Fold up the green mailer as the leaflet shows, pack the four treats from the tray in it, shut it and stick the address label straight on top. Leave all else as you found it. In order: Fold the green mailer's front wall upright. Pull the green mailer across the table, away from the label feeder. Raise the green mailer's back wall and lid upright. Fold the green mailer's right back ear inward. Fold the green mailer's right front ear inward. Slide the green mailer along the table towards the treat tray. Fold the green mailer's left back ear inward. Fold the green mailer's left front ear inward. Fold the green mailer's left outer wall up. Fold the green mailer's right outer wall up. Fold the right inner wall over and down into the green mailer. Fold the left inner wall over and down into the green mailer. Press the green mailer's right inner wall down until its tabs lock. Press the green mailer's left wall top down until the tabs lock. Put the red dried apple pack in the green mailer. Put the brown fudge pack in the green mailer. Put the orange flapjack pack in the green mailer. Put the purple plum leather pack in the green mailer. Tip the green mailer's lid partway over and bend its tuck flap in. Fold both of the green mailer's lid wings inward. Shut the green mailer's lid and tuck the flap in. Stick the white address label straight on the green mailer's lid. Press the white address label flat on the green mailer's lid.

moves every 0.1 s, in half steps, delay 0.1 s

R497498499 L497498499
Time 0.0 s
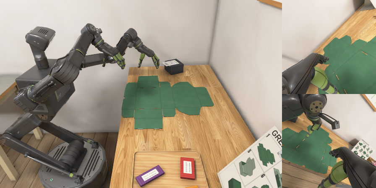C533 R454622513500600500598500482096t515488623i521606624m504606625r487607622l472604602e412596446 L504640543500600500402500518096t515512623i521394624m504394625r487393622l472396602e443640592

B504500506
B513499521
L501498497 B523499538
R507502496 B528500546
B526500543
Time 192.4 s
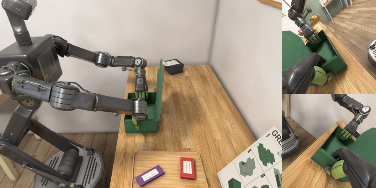C533 R486677442500600500496500600003t515542622i521560625m505560625r487559621l472557609e425598399 L488678506500600500503500600004t515460622i520442625m504441624r488437620l471440609e426635566

hold
Rt500519491i500487495m500495498r500499500l500501500 Lt503478490i500513495m501506498r500501500l500502500
Rt500508497i500495498m500498499l500501500 Lt501491497i500505498m500502499l500501500
Rt500499500i500501500m500501500r500501500 Lt500501500i500499500m500499500r500499500l500499500
Rt500497500i499503500m500503500r500503500l500503500 Lt500503500i499497500m499497500r500496500l500498500
Rt499496500i500505500m500505500r500505500l500505500 Lt500504500i500495500m500495500r500494500l499495500
Rt499481501i500516500m500516500r500510500l500517500 Lt500518501i500485500m500484500r500485501l500484500
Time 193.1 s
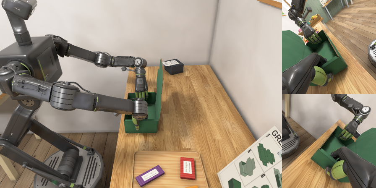C533 R486677443500600500495500600009t516538622i521563625m504562625r487561621l472560609e425598400 L488678506500600500502500600009t515463623i520439625m504439625r488436620l472439609e426636566

Rt499477501i500517500m500517500r500511501 Lt500519501m500487500r500488501l500486500
Rt500482501i500515499m500512500r500511501l500513500 Lt500514501r499494501l500489500
R497498499t500493501i500502500m500502500r500508500 Ll501495500
Rt500500501i500496500m500497500r500506500 Ll501498500
hold
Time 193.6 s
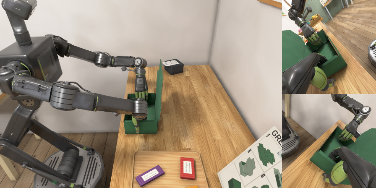C533 R486677443500600500495500600047t515517624i521580625m504578625r487575621l472577610e425598400 L488678506500600500502500600041t515481624i521425625m504425625r487425621l472423610e426636566

Ri500496500r501500500
Rr500498500 Lr500499500
Rr500498500
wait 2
R499498498504502499500 L500496500496500501500
R499496496509504499500 L500496500490502499500
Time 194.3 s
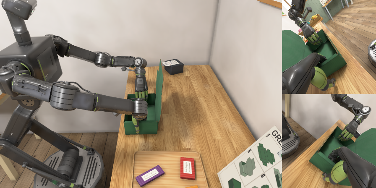C533 R486677443500600500495500600042t515518625i521575625m504575625r487576622l472577610e425598400 L488678506500600500502500600041t515481624i521425625m503425625r487424621l473422609e426636566

R499496496514504500500 L502496499486502500500
R499496496519504499500i500498501 L502496499483500499500
R499498496521506498500 L502496499481500501500
R498498494519506499500i500499500 L502496499479502502500
R500496493520506501500 L501496497478502500500
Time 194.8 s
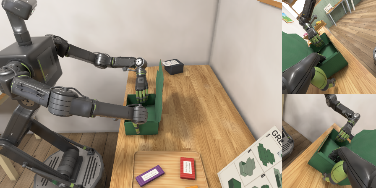C533 R486677442501599514499486599042t515518625i521575626m504575625r487576622l472578610e423603396 L489677505500599487503513599041t515481624i521425625m503425625r487424621l473422609e425637566

R501496494520506501500 L501498497481502501500
R499498496516506499500 L501496502486500500500
R498498497512504499500 L500496500490500499500
L498498501494500499500
hold
